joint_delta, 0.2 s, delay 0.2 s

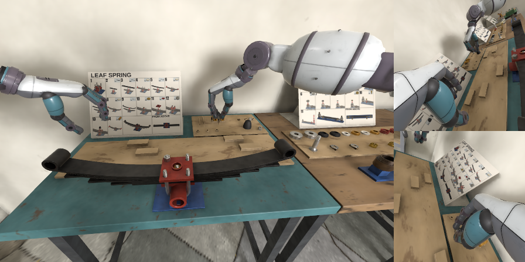R joints 142 46 -98 92 104 -56 -5, 841 -139 125, 0 0 -100, 65 76 0, 3, tips 22 45 153, 34 68 154, 9 69 154. L joints -23 105 71 110 116 -46 -20, 718 298 170, 17 -20 -97, -63 73 -26, 57, tips 21 -19 153, 30 -97 155, 6 -96 155. Torso joints 269. Base. Head -4 31. Camera 271 -6 391, 85 -6 -52, -7 -100 0

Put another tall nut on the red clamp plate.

R474499541493580458344497t501508498i499496499m500496498 L497500499500500502498499t500500500i500500500m500500500 T502 B500500500
